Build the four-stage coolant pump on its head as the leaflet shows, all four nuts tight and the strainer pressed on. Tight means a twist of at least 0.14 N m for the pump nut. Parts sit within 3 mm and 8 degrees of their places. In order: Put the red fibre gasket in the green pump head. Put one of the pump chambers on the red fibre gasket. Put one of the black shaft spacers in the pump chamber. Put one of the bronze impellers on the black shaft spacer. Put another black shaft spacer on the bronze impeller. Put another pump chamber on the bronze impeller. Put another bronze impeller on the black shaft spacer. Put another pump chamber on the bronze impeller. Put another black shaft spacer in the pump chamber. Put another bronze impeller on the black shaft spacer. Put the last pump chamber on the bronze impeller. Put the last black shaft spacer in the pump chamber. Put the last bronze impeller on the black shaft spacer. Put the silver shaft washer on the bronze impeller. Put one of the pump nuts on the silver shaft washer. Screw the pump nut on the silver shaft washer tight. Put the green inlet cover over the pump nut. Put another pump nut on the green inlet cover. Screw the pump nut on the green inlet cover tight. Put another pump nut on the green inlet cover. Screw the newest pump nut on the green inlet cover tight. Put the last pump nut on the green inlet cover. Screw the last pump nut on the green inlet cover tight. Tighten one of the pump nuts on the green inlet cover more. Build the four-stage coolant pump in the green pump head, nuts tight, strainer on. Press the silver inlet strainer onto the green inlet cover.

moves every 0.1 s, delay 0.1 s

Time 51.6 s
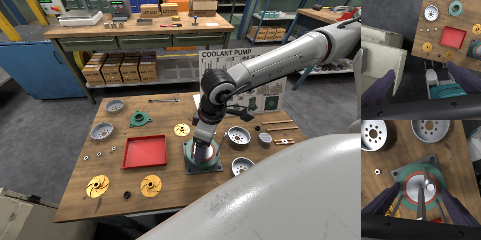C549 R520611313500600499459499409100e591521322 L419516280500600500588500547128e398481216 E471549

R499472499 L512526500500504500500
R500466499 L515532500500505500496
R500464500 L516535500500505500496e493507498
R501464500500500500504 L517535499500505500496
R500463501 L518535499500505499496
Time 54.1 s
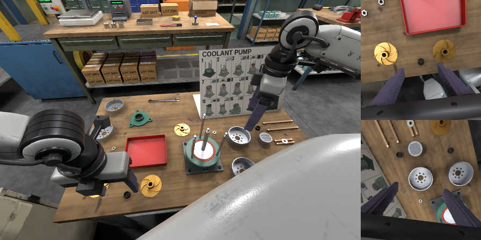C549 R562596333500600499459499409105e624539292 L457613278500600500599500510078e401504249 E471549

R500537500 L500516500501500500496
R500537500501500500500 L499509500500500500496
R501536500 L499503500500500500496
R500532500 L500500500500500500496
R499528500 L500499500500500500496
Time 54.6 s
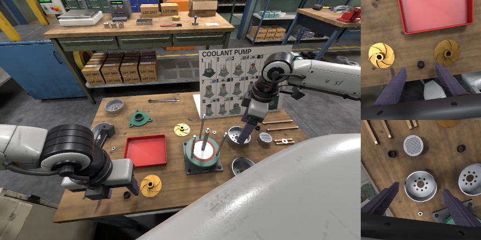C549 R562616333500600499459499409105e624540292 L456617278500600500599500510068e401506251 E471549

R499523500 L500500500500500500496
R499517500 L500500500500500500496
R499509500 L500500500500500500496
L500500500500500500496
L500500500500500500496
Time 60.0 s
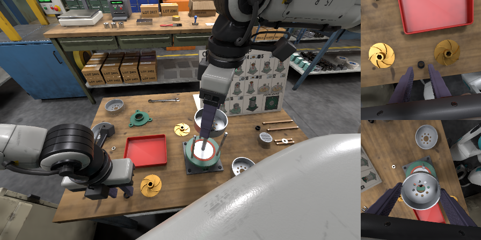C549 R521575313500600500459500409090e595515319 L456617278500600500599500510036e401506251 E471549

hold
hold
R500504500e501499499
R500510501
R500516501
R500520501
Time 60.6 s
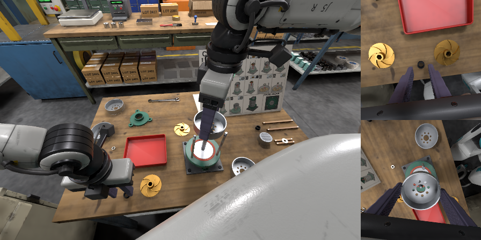C549 R520578313500600499459499409090e595516319 L456617278500600500599500510036e401506251 E471549

R500522500
R499522500
R500521499
R500521498
R500521499e500505502
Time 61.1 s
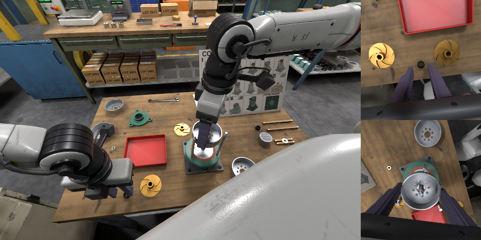C549 R520590313500600499459499409090e595521320 L456617278500600500599500510036e401506251 E471549

R500521500
R500520500
R499520500
R499519500
R500517500
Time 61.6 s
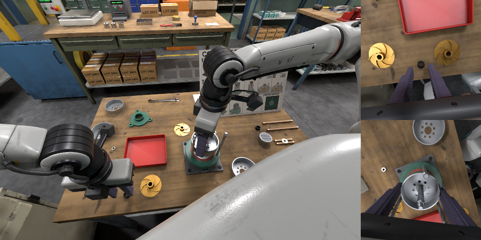C549 R520603313500600499459499409090e594525322 L456617278500600500599500510036e401506251 E471549

R501513500
R500508500
R500506500
R500505500
hold
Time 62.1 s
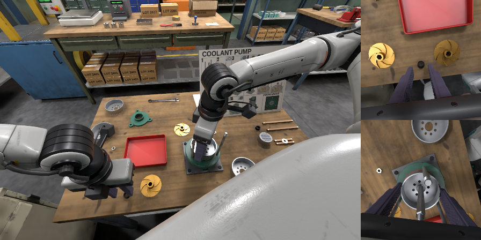C549 R520610313500600499459499409090e593528323 L456617278500600500599500510036e401506251 E471549

hold
hold
R501500500
hold
R501501499500500500514
R500501499500500500510
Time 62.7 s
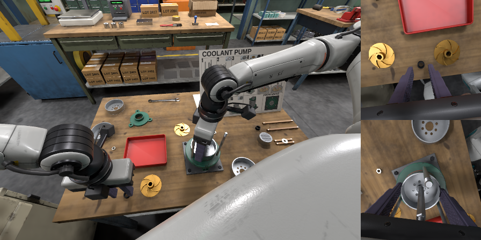C549 R520611313500600500459500409090e593528323 L456617278500600500599500510036e401506251 E471549

hold
hold
hold
hold
R500492500
R501482499e503490497
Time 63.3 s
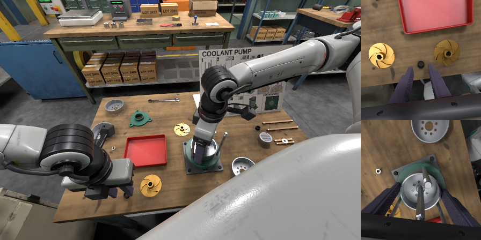C549 R520610313500600500459500409100e593528322 L456617278500600500599500510036e401506251 E471549

R500471499
R499463500
R499460500
R500460500
R500462501
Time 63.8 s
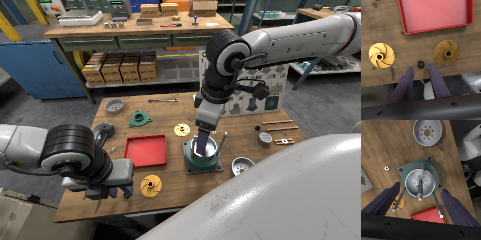C549 R520592312500600500459500409100e595522321 L456617278500600500599500510036e401506251 E471549

R502464501499499500503e502486495
R507470503499496500500
R513478506500492500492
R521488510500488500500
R526495514500484499486
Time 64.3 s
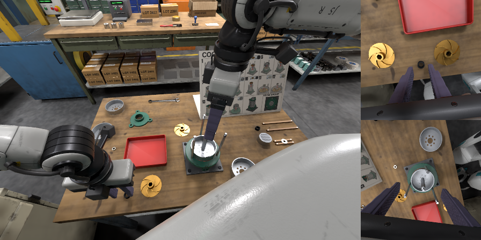C549 R524576315499600499468499405103e598518317 L456618278500600500599500510036e401507251 E471549

R528499516500483499500
R528500515500483500495
R528500515500482500500
R528500515500482499494
R528499514500482499500
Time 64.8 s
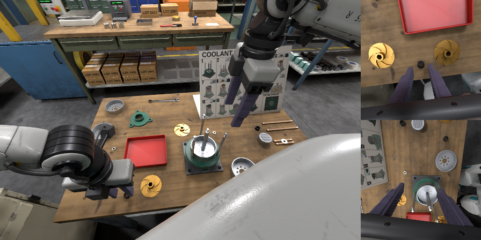C549 R540576323499600499500499400075e611526308 L456618278500600500599500510036e401507251 E471549

R528499514500482499495
R529500514500482500500
R529502514501483500494
R527506514501483499500
R525510513500482499494
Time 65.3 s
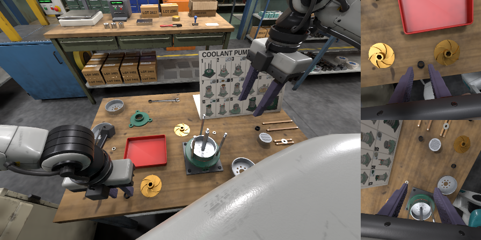C549 R556576330499600499534499406064e619533299 L456618278500600500599500510036e401507251 E471549

R525512513500482499500
R526513513501482500494
R526513513501482500500 L500503500
R526513512500482499494e506511489 L500506501
R526514513500482499500 L500510502
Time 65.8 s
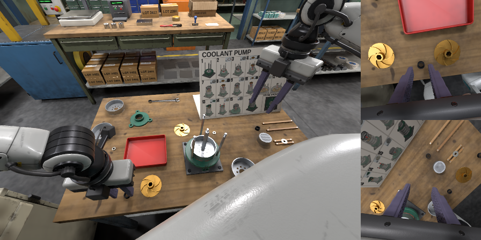C549 R572583338500600499566499425046e625538290 L456618278500600500599500510036e401507252 E471549

R526515513500482500494 L499512502
R526514513501483500500 L499512501e502504507
R526515513501483499496e503506491 L500512500
R523519511501485499500 L500510500
R517524509500489500500 L500506500500500500482
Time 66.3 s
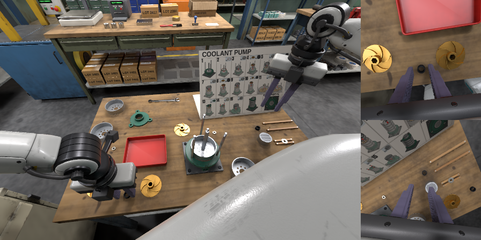C549 R585591345500600499585499448036e627541286 L456624279500600500599500510036e402510254 E471549

R510531505500494500500 L500502500
R504536501
R500535500
R499530500
R499523500e500503499
